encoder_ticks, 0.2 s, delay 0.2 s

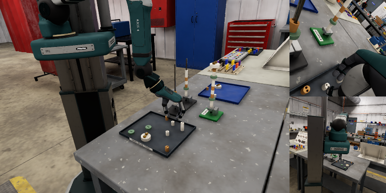R joints -73 65 117 -39 0, 183 447 56, 0 0 -100, 30 96 0, 25, tips 15 27 125, 21 67 125, 4 67 125. Torso joints 827. Base. Camera 882 347 473, -91 -2 -42, 1 100 -8
1221,2787,3377,1607,2047,25,15,27,125,21,67,125,4,67,125,827,0,0,2048

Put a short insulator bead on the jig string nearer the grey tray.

1221,2837,3340,1593,2047,18,15,31,124,21,65,125,4,65,125,827,0,0,2048
